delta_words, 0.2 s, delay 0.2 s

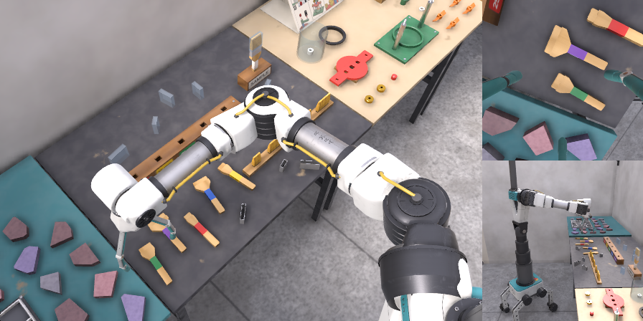R -256 1096 447, 0 100 0, 62 0 -78, 142, tips 0 -76 199, 68 39 200, -68 39 200. Base. Camera 1188, 0 84 54, 100 0 0

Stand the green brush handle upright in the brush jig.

R down 38 tipaway 0 close 35t500520500i484491500m516491500 B500500500
